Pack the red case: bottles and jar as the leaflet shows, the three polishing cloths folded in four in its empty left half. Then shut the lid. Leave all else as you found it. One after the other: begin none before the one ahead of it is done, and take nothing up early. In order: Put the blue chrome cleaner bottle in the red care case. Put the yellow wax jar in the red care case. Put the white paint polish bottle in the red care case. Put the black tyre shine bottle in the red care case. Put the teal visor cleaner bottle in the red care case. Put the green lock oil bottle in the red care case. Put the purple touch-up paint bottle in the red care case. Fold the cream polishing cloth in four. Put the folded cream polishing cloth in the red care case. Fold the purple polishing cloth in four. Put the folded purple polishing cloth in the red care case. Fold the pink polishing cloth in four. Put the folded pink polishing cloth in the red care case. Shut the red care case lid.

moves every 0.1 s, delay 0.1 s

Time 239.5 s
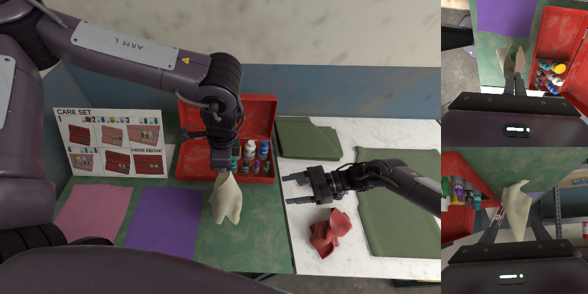C551 R553647323409541503497500400070e618572253 L500616324500600500503500600002e430523321 E517552

R500492498501500508500 L499468499e500474487
R500492498500500508500 L498468499e499479488
R500492498500500508500 L498468499e498482488
R500492499500500508500 L498468499e500478485
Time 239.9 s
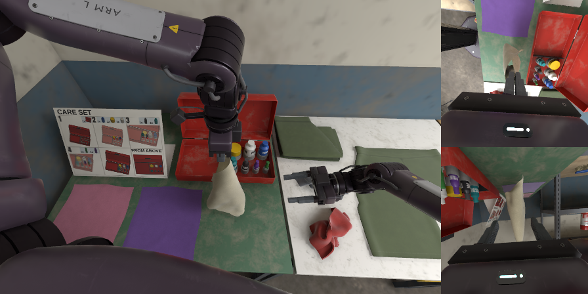C551 R553644323404529503497500400070e617574253 L500602324500600500503500600002e429512315 E517552

R500492499500500508500 L498468499e500479485
R500492499501500508500 L498468499e501480485
R501492499501500508500 L498468499e502479483
R501492499500500507500 L499469499e503482484
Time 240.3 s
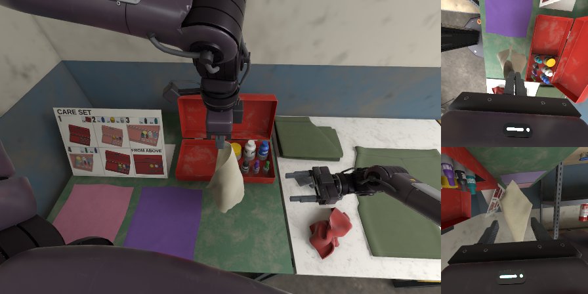C551 R554641322402517503497500400070e616576253 L500588324500600500503500600002e428503308 E517552

R500494498500500506500 L499475499e504485486
R500496498500500504500 L498483500e504487487
R499497499500500502500 L498491500e504492492
L499497499
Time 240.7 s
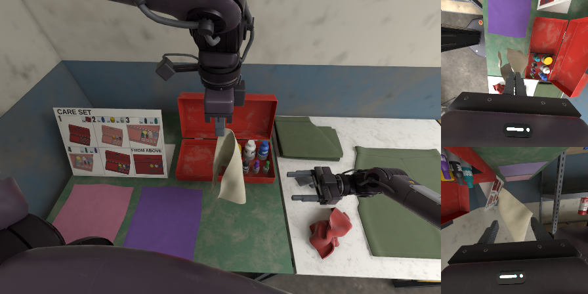C551 R555638322400509503497500400070e615577253 L499578325500600500503500600002e428495301 E517552

hold
hold
hold
hold
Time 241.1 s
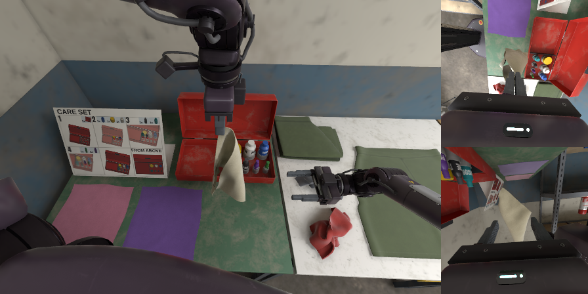C551 R554638322400509503497500400070e615577253 L500577325500600500503500600002e428494300 E517552

hold
hold
hold
hold
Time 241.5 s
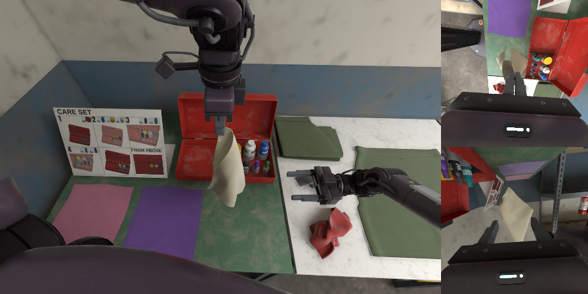C551 R554638322400509503497500400070e615577253 L500577325500600500503500600002e428494300 E517552

hold
hold
hold
hold
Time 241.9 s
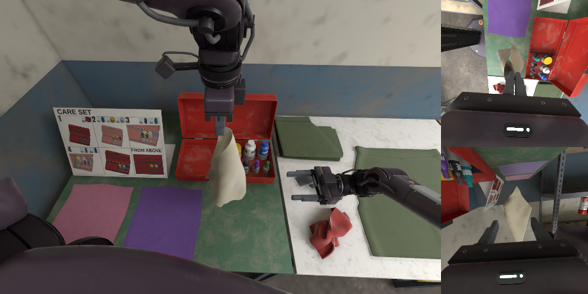C551 R554638322400509503497500400070e615577253 L500578325500600500503500600002e428494300 E517552

hold
hold
hold
hold
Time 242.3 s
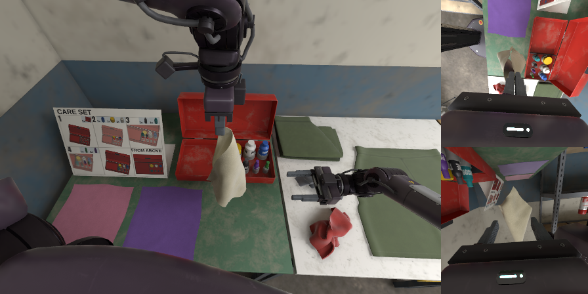C551 R554638322400509503497500400070e615577253 L500578325500600500503500600002e428494300 E517552

hold
hold
hold
hold
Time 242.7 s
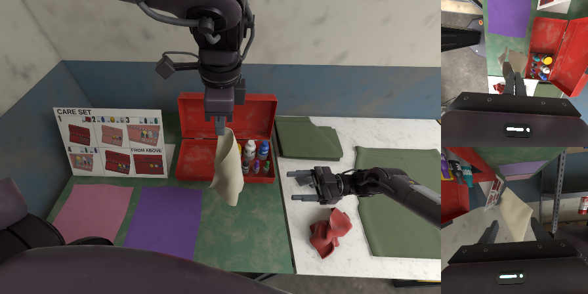C551 R554638322400509503497500400070e615577253 L500578325500600500503500600002e428494300 E517552

hold
hold
hold
hold
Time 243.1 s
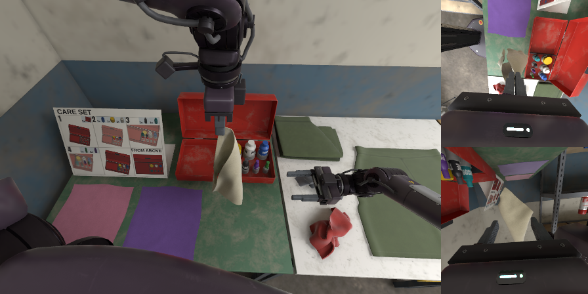C551 R554638322400509503497500400070e615577253 L500578325500600500503500600002e428494300 E517552

hold
hold
hold
hold
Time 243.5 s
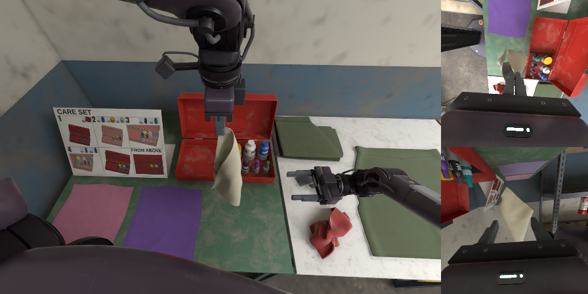C551 R554638322400509503497500400070e615577253 L500578325500600500503500600002e428494300 E517552

hold
hold
hold
hold
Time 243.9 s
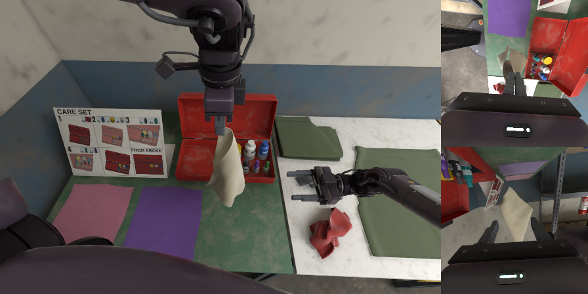C551 R554638322400509503497500400070e615577253 L500578325500600500503500600002e428494300 E517552

hold
hold
hold
hold
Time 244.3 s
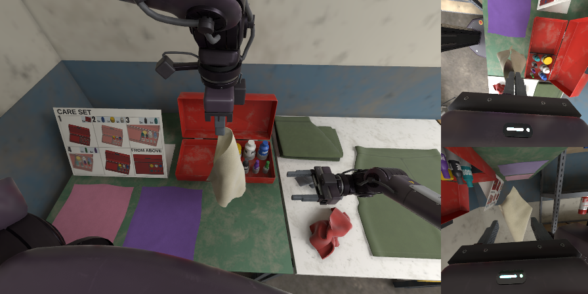C551 R554638322400509503497500400070e615577253 L500578325500600500503500600002e428494300 E517552

hold
hold
hold
hold
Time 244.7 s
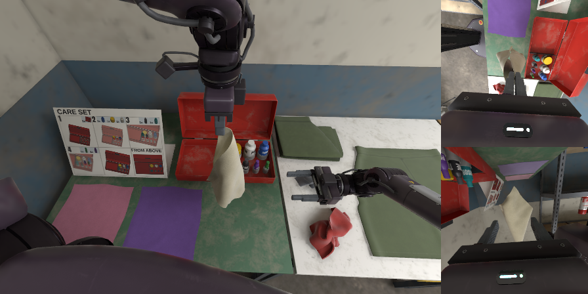C551 R554638322400509503497500400070e615577253 L500578325500600500503500600002e428494300 E517552

hold
hold
hold
hold
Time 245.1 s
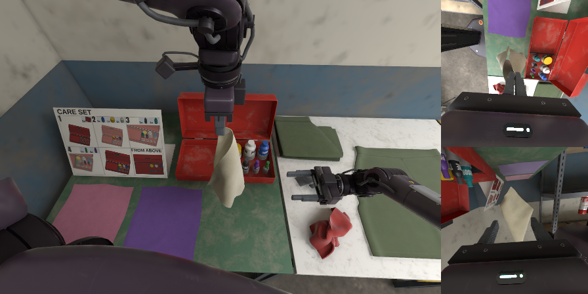C551 R554638322400509503497500400070e615577253 L500578325500600500503500600002e428494300 E517552

hold
hold
hold
hold
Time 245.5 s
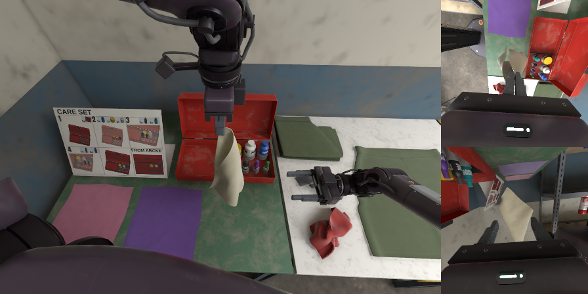C551 R554638322400509503497500400070e615577253 L500578325500600500503500600002e428494300 E517552

hold
hold
hold
hold
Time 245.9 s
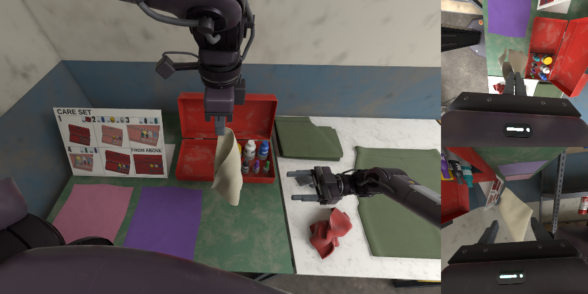C551 R554638322400509503497500400070e615577253 L500578325500600500503500600002e428494300 E517552

hold
hold
hold
hold
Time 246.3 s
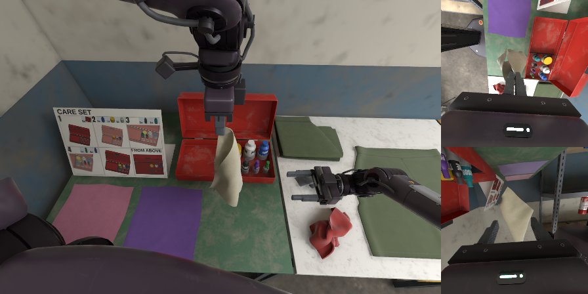C551 R554638322400509503497500400070e615577253 L500578325500600500503500600002e428494300 E517552

hold
hold
hold
hold
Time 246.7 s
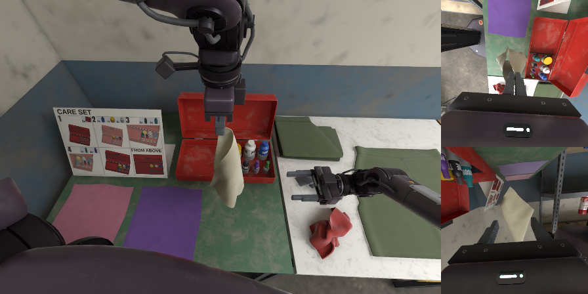C551 R554638322400509503497500400070e615577253 L500578325500600500503500600002e428494300 E517552

hold
hold
hold
hold
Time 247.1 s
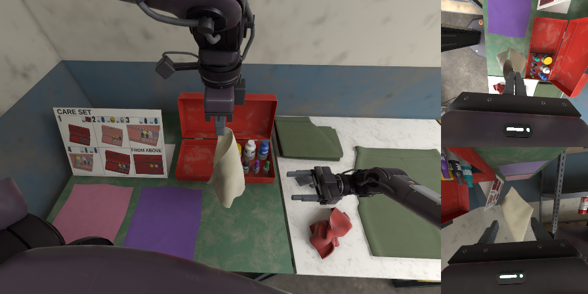C551 R554638322400509503497500400070e615577253 L500578325500600500503500600002e428494300 E517552

hold
hold
hold
hold
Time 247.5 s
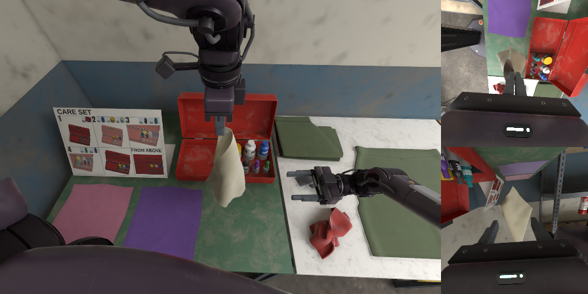C551 R554638322400509503497500400070e615577253 L500578325500600500503500600002e428494300 E517552

hold
hold
hold
hold
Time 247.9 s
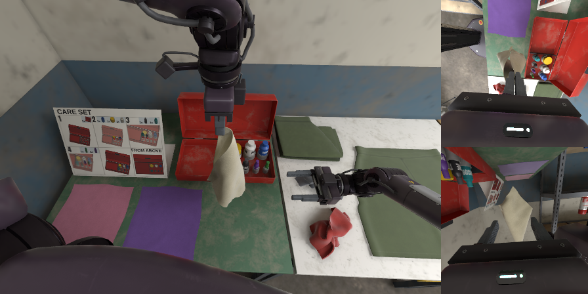C551 R554638322400509503497500400070e615577253 L500578325500600500503500600002e428494300 E517552

hold
hold
hold
hold
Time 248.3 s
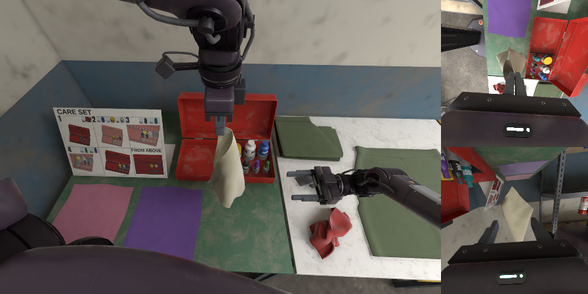C551 R554638322400509503497500400070e615577253 L500578325500600500503500600002e428494300 E517552

hold
hold
hold
hold
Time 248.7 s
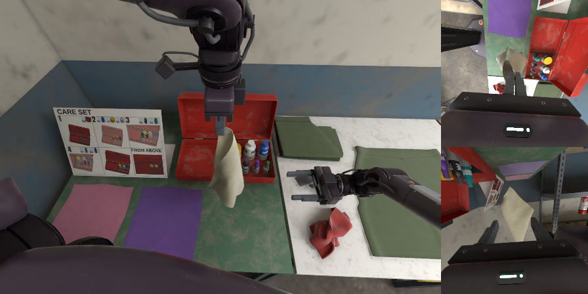C551 R554638322400509503497500400070e615577253 L500578325500600500503500600002e428494300 E517552

hold
hold
hold
hold
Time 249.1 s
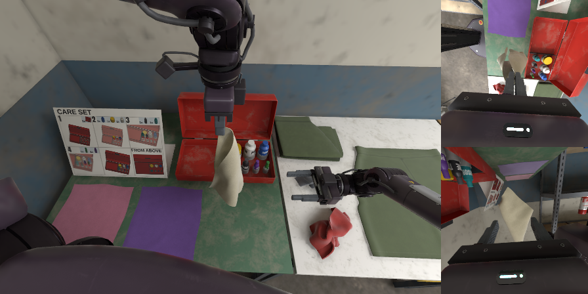C551 R554638322400509503497500400070e615577253 L500578325500600500503500600002e428494300 E517552

hold
hold
L498499499500501500500
L498499499500502500500
L499499499500504500500
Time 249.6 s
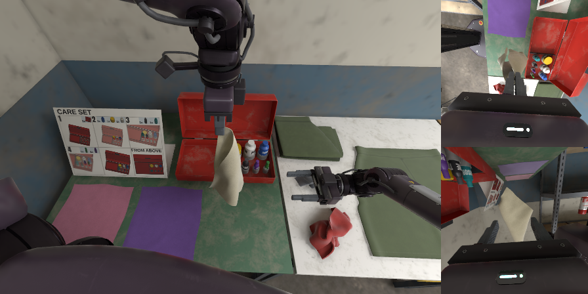C551 R554638322400509503497500400070e615577253 L500577325500600500504500600002e428494300 E517552

L499500499500506500500
L499500499500508500500
L499499499500511500500
L499499499500515500500
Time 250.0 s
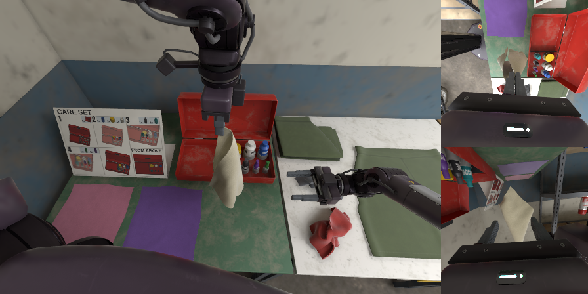C551 R554638322400509503497500400070e615577253 L500577325500600500515500599002e428494300 E517552

L498500499500517500500
L498500499500520500500
L499499499500523500500
L499499499501525500500e503494495
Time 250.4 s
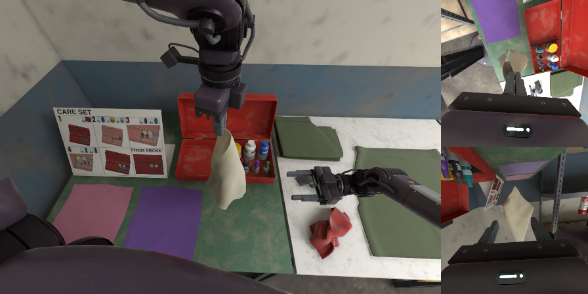C551 R554638322400509503497500400070e615577253 L499578325499600499542501591002e428493299 E517552

L499499499500527499500
L499500498500530500500e502500500
L499499499500532500500
L499499499500533500500
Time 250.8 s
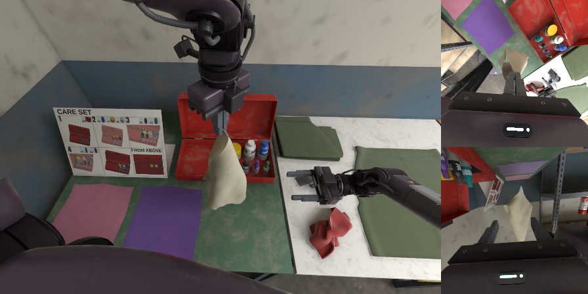C551 R554638322400509503497500400070e615577253 L500577325500600500577500564002e429492298 E517552

L499499499500534500500e501500502
L498500498500535500500e500505507
L498500499500536500500
L498500499500537500500
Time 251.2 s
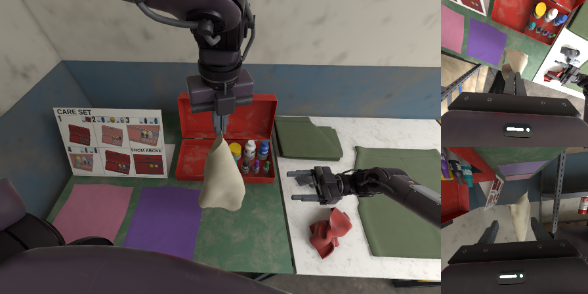C551 R554638322400509503497500400070e615577253 L500577325500600500599500517002e428492298 E517552

L499499499500537500500e502499501
L499499499500536499500
L499500499500535499500
L499500499500534500500
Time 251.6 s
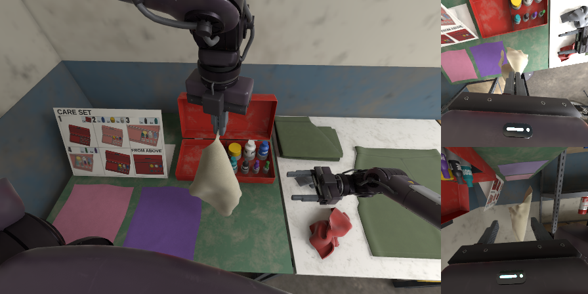C551 R554638322400509503497500400070e615577253 L499578325500600500593500462002e428492298 E517552

L499499499500533500500e503502503
L499499499500531500500e501506507
L498500499500528500500
L499499499500526500500
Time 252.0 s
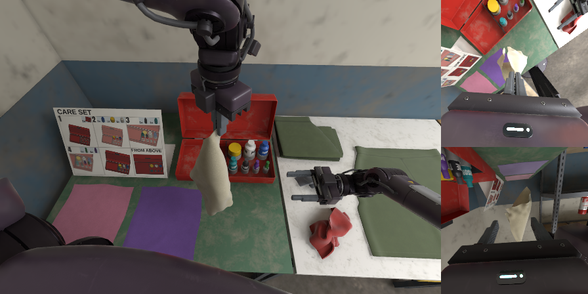C551 R554638322400509503497500400070e615577253 L500577325500600500564500423002e428492298 E517552

L499499498500524500500
L499499498500521500500e502500502
L499500499500519500500e501504506
L499500500500515500500
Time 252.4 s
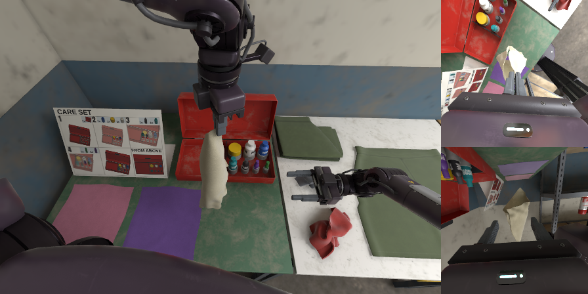C551 R554638322400509503497500400070e615577253 L500578325500600500534500406002e428492298 E517552

L498500500500512500500
L498499499500510500500
L499499498500507500500
L499499498500504500500
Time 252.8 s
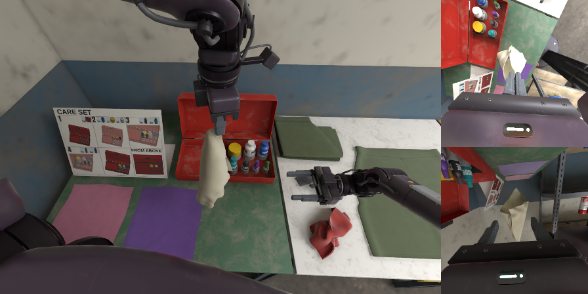C551 R554638322400509503497500400070e615577253 L499578325500600500518500402002e428492298 E517552

L499500499500502500500
R499499499 L499500499
L499500499500501500500
hold
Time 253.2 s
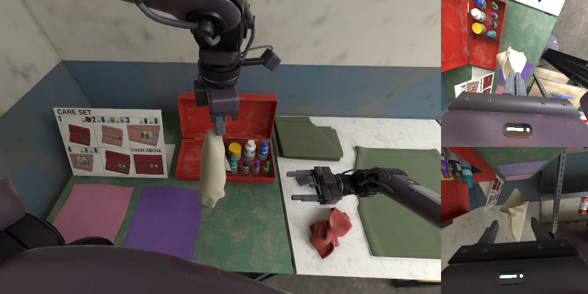C551 R554638322400509503497500400070e615577253 L500578325500600500514500401002e429492298 E517552

hold
hold
hold
hold
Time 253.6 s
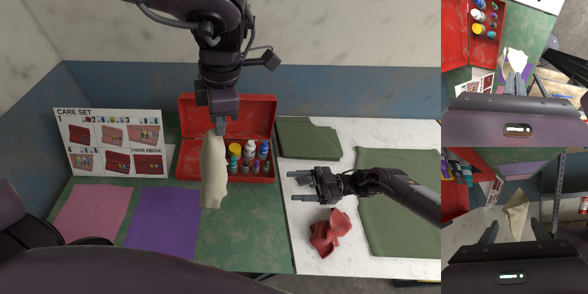C551 R554638322400509503497500400070e615577253 L500578325500600500513500401002e429492298 E517552

hold
hold
hold
hold
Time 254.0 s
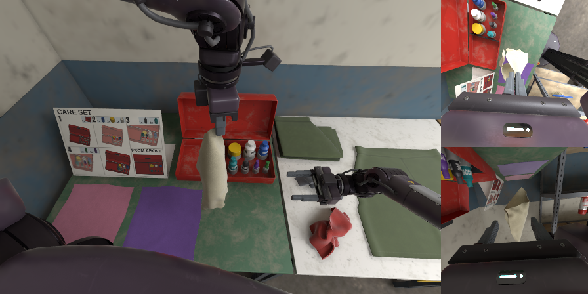C551 R554638322400509503497500400070e615577253 L500578325500600500513500401002e429492298 E517552

hold
hold
hold
hold
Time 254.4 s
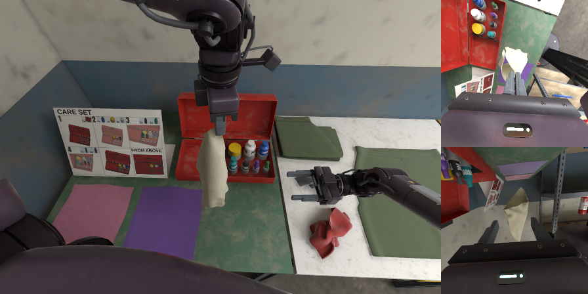C551 R554638322400509503497500400070e615577253 L500578325500600500513500401002e429492298 E517552

hold
hold
hold
hold
